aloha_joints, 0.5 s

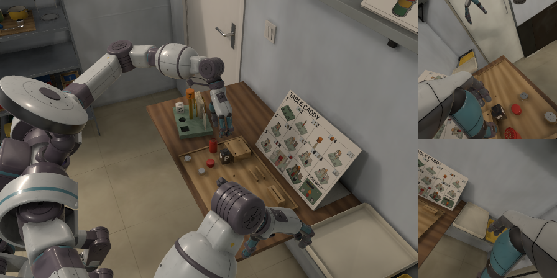R joints 113 75 -38 105 79 -95 24, 675 -497 337, 0 0 -100, 100 0 0, 119, tips 21 -14 152, 30 130 154, 6 130 155. L joints 135 52 -90 98 117 -65 -35, 746 159 168, 0 0 -100, -21 98 0, 49, tips 21 -23 153, 34 -92 155, 9 -92 155. Torso joints 282. Camera 386 -908 1122, 21 71 -67, 96 -28 0
[2.354, 0.915, -1.569, 1.717, 2.043, -1.137, -0.616, 0.41, 0.021, -0.023, 0.153, 0.034, -0.092, 0.155, 0.009, -0.092, 0.155, 1.966, 1.305, -0.668, 1.838, 1.383, -1.664, 0.426, 1.00, 0.021, -0.014, 0.152, 0.030, 0.130, 0.154, 0.006, 0.130, 0.155, 0.282]

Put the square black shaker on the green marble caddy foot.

[2.288, 0.828, -1.582, 1.673, 2.039, -1.103, -0.716, 0.41, 0.021, -0.023, 0.153, 0.034, -0.093, 0.155, 0.009, -0.092, 0.155, 1.965, 1.307, -0.667, 1.838, 1.385, -1.662, 0.426, 1.00, 0.021, -0.013, 0.152, 0.030, 0.130, 0.154, 0.006, 0.130, 0.155, 0.282]
